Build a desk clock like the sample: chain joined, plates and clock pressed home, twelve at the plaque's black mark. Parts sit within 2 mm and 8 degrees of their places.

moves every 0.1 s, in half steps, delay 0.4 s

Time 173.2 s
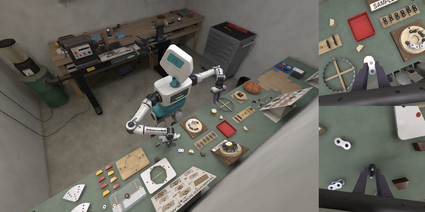C552 R518804371500600500402500479024e443729378 L638762461507596474404499471023e652727545

hold
R500500500500500500495
R500500500500500500495
R500500500500500500495
R500500500500500500495
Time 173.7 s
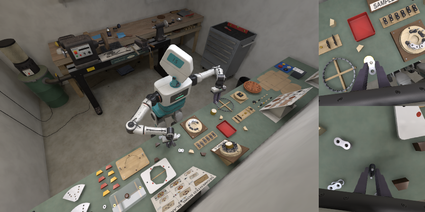C552 R518804371500600500402500479019e443729378 L638762461507596474404499471023e652727545

R500500500500500500497
R500500500500500500497
hold
hold
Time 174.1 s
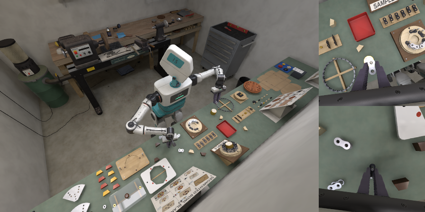C552 R518804371500600500402500479009e443729378 L638762461507596474404499471023e652727545

hold
R500482500500500500497
R502464500
R502446500
R502436502
R509434505500502500500e510474497
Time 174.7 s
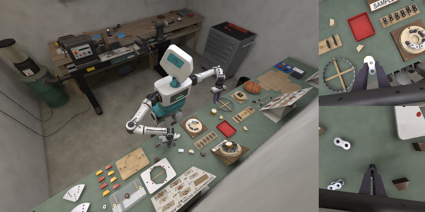C552 R518804371500600500402500479007e443729378 L638762461507596474404499471023e652727545

R518442512e519472493
R533462519500506502500
R549480529500508502500
R562490536500510500500
